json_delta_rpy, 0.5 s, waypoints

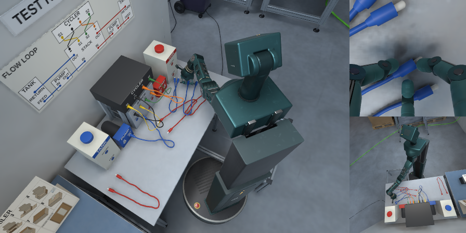R 646 -45 846, 18 -11 -98, -1 -99 11, 29, tips 0 -23 152, 20 12 153, -20 11 153. Base. Camera -275 332 2055, 49 -13 -86, -36 -93 -6

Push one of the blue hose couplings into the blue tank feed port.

{"arm": {"position": {"x": -0.4, "y": -0.2, "z": -11.8}, "rotation": {"roll": -0.2, "pitch": -0.9, "yaw": 0.4}, "grip": 0.16, "thumb": {"thumb_x": 0.0, "thumb_y": 5.4, "thumb_z": -0.1}, "index": {"index_x": 0.2, "index_y": 0.7, "index_z": -0.1}, "middle": {"middle_x": 4.0, "middle_y": -3.0, "middle_z": 0.0}}, "base": {"forward": 0.1, "left": 0.0, "turn_left": 0.0}}
